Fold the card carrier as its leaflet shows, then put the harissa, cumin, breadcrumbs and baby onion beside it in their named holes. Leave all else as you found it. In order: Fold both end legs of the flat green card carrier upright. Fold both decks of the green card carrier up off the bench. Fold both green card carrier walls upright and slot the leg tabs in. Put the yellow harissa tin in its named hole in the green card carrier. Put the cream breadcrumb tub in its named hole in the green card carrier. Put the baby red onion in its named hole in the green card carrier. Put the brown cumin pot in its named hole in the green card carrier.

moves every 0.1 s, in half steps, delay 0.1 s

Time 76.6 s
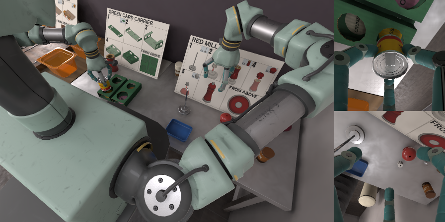C554 R552615375500600500587500450090t500447647i546526647m454526647e574548308 L418644403500600500540500408046t500529646i524486646m470482646e350578388

L509522496
L507532496
L503536497
L501538496
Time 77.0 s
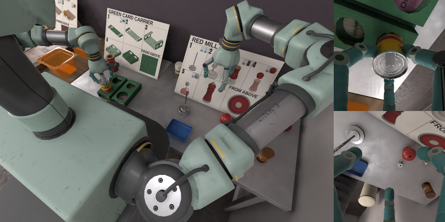C554 R552615375500600500587500450090t500447647i546526647m454526647e574548308 L420648403500600500540500408046t500529646i524486646m469482646e351579389

L501536496
L501530498
L501524498
L501516498t500489497i486506495m516509495
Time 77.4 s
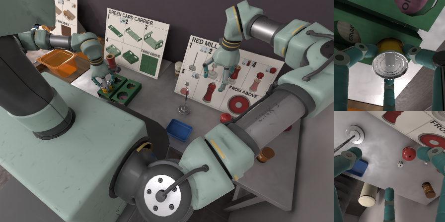C554 R552615375500600500587500450090t500447647i546526647m454526647e574548308 L420654403500600500540500408046t500529646i524486646m469482646e351582390

L501510496t500496499i495502499m505503499
Lt500501500i501500500m499500500
Lt500502500i502499500m498499500
Lt500503500i502499500m498499500
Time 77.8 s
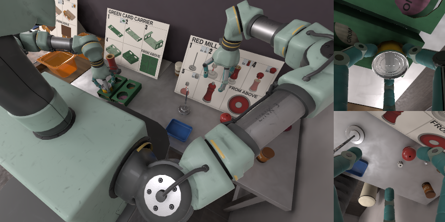C554 R552615375500600500587500450090t500447647i546526647m454526647e574548308 L420656403500600500540500408050t500531647i525485646m468481647e352583390

Lt500504500i503498500m497498500
Lt500510500i511494500m492496500
Lt500509500m494497500
Lt500507500m497499500
Lm501501500
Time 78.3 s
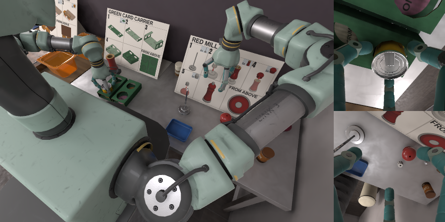C554 R552615375500600500587500450090t500447647i546526647m454526647e574548308 L420656403500600500540500408066t500540647i534481647m462478647e352583390

hold
hold
L501470498500496500500
L504444499500486500500
L523422500503448497500
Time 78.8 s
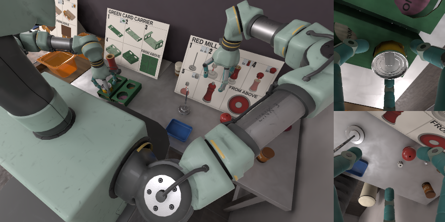C554 R552615375500600500587500450090t500447647i546526647m454526647e574548308 L420656403500600500541500409070t500543647i537479646m462478647e352583390

L547424502503406495500t500499500i499500500m501501500
L575442506505372491500
L594464511503354490500
L608484513501348488500
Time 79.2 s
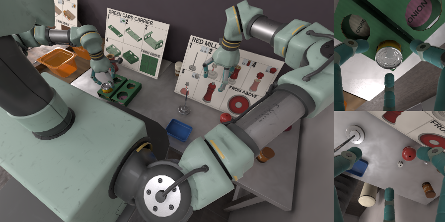C554 R552615375500600500587500450090t500447647i546526647m454526647e574548308 L425645404502600502572500430069t500542647i536479646m463479647e354580392

L615492512502346486500t500499500i499501500m501500500
L617496511500346484500
L617496511499346481500
R499496496 L617498511497346479500m501501500
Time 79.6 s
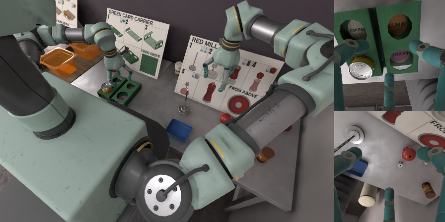C554 R552615375500600500587500450090t500447647i546526647m454526647e574548308 L442643406506600506600494504067t500542647i536479647m463479647e369585400

L617498513496346478500t500499500
L617498513494346476500t500495499i495503499m506503499
L617498513492346475500t500499500i499500500m501500500
L617498513489346472500
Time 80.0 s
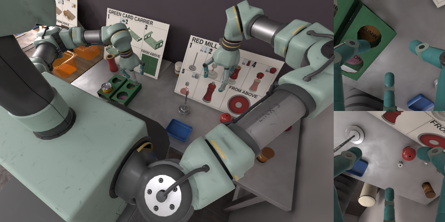C554 R552615375500600500587500450090t500447647i546526647m454526647e574548308 L461643409510599511563485576064t500540646i535480646m465480647e385592404

L617498511487346472500t500501500m499500500
L615498512487346470500i501500500e610532500
L613498512486350469500e603506501
L603498511487364470500e586484502
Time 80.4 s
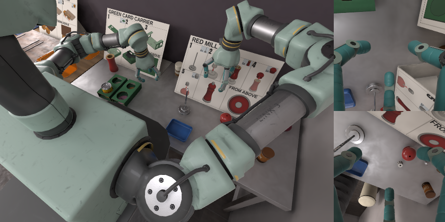C554 R552615375500600500587500450090t500447647i546526647m454526647e574548308 L479643411514598514485488598063t500540646i534480646m466480646e402600405

L591496510489384472500i499500500m501500500e576476502
L569496506492410477500e558476501
L550496505492432483500e544484499
L529496501495458488500e527490499
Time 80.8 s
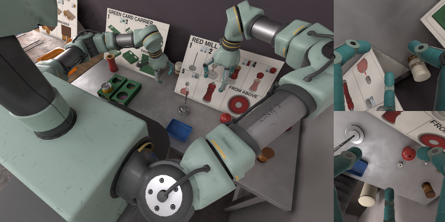C554 R552615375500600500587500450090t500447647i546526647m454526647e574548308 L494643413517597518426500568063t500539646i534480646m466481646e415597406

hold
hold
hold
L498498499
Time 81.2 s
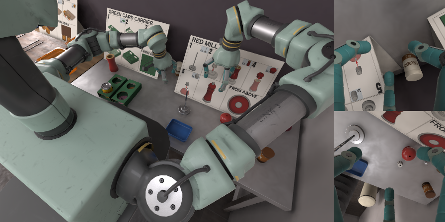C554 R552615375500600500587500450090t500447647i546526647m454526647e574548308 L498643413518596519415505553062t500539646i534480646m467481646e418595406

hold
L499498502
L507498514
L516498531
L531496554
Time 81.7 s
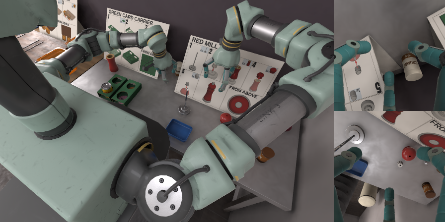C554 R552615375500600500587500450090t500447647i546526647m454526647e574548308 L499643414519596519415506553062t500539646i534480646m467481646e418595406

L541496571
L547496581500502500500
L547498585m499500500
L549498586500502500500
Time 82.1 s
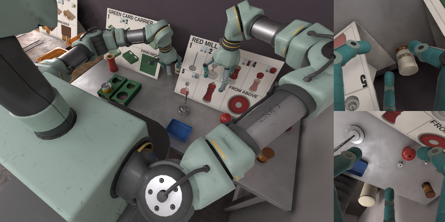C554 R552615375500600500587500450090t500447647i546526647m454526647e574548308 L505643425518596519416506553062t500539646i534480646m467481646e424594405

L548498583i501500500
L546500576
L540500567
L532500552
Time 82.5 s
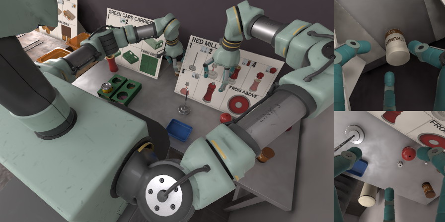C554 R552615375500600500587500450090t500447647i546526647m454526647e574548308 L513643438518597518416506554063t500539646i534480646m466481646e435592402

L523500537
L513498522
hold
hold
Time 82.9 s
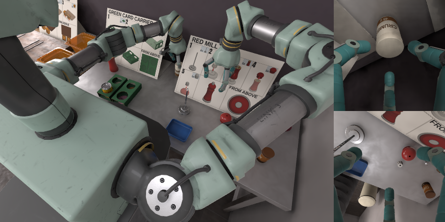C554 R552615375500600500587500450090t500447647i546526647m454526647e574548308 L517644445518597518416506554063t500539646i534480646m466481646e444590399

hold
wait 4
L495498497
hold
hold
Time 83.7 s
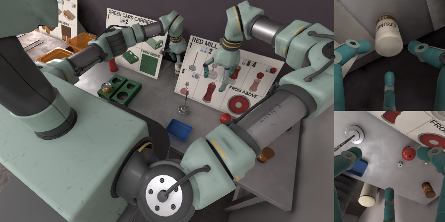C554 R552615375500600500587500450090t500447647i546526647m454526647e574548308 L517644445518597519416506554063t500539646i534480646m466481646e445590399

hold
hold
L495506497
L493514494
L494526492
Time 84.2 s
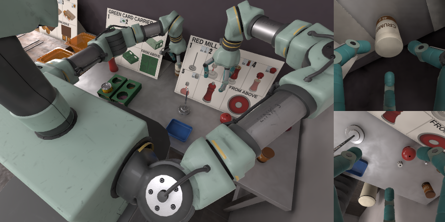C554 R552615375500600500587500450090t500447647i546526647m454526647e574548308 L517644445518597519416506554063t500539646i534480646m466481646e444590399

L494534492
L495536495
L497532497
L497524497
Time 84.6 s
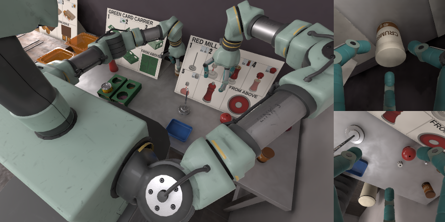C554 R552615375500600500587500450090t500447647i546526647m454526647e574548308 L516649444518597519416506554063t500539646i534480646m466481646e443593399

L497518497
hold
hold
hold
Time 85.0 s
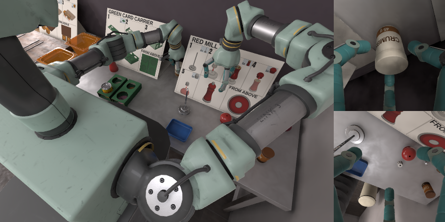C554 R552615375500600500587500450090t500447647i546526647m454526647e574548308 L516653444518597519416506554063t500539646i534480646m466481646e443595398

Lt500496500i497502500m503502500
Li496502500m504502500
Lt500496500i496502500m504502500
Lt500496500i496502500m504502500
Lt500496500i496502500m504502500
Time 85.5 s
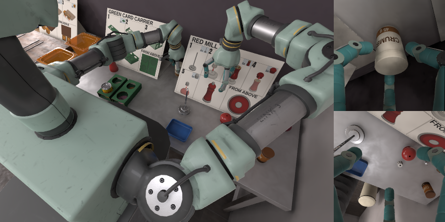C554 R552615375500600500587500450090t500447647i546526647m454526647e574548308 L516653444518597519416506554055t500535646i531482646m469483646e443595398

Lt500496500i496502500m504502500
Lt500496500i496502500m504502500
Lt500496500i496502500m499500500
Lt500501500i496502500m499500500
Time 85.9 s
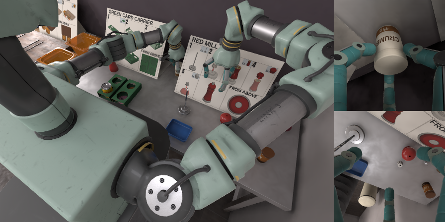C554 R552615375500600500587500450090t500447647i546526647m454526647e574548308 L516653444518597519416506554046t500531646i526485646m473484647e443595398

Li496503500
Lt500496499i497503499m506504498
Lt500489497i490507495m514508495
Lt500483495i483510492m520511492
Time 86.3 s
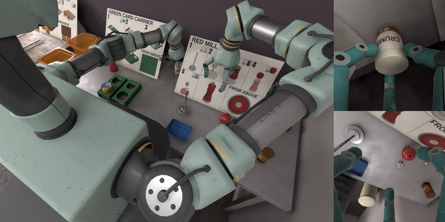C554 R552615375500600500587500450090t500447647i546526647m454526647e574548308 L516653444518597519416506554045t500531646i524486647m472484646e443595398

Lt500484494i482510491m519511492
hold
R501498498i499500500 Lm518512492
R521498491501502498500 L496484493
R550498484501506496500t500501500m501500500 L491470487
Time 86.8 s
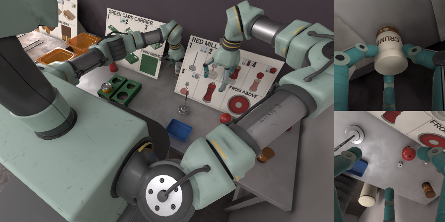C554 R552615375500600500587500450090t500447647i546526647m454526647e574548308 L516653444518597519416506554042t500529646i523486646m474484646e443595398

R590496472503510495500 L478452465
R624496463505512495500i499500500 L460442440
R646496456506514493500t500504500i494497500m505497500 L446444415
R656498453506516493500t500502500i499499500m501499500 L436454400
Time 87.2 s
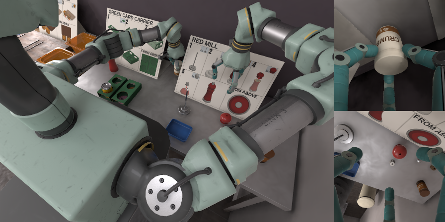C554 R563615372502600501585499447089t500448647i545526647m455526647e578548302 L514647441518596519416506554042t500529646i523486646m474484646e438593401

R658496453506516493500t500504500i495497500m504497500 L431468394
R658498453506516493500t500499500i501500500m499500500 L430476392
R658498453506516493500t500499500 L430480392
R658498453504516493500t500499500m499501500 L427482395
